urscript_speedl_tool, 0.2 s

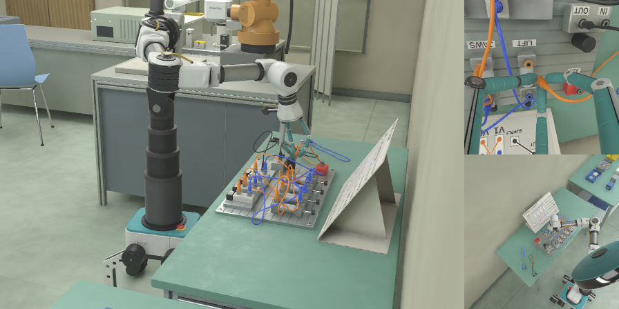R 233 673 1786, 21 96 19, 70 -29 65, 11, tips 0 -13 198, 10 6 199, -9 5 199. Base. Camera 787, 1 36 93, 100 -3 0

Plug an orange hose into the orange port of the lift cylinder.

speedl(in_tool([-0.005, -0.018, 0.049, -0.02, 0.00, -0.01]), a=5)
rq_move(255)
set_thumb([0.000, 0.000, 0.000])
set_index([0.000, 0.000, 0.000])
set_middle([0.000, 0.000, 0.000])
set_base([0.000, 0.000, 0.00])
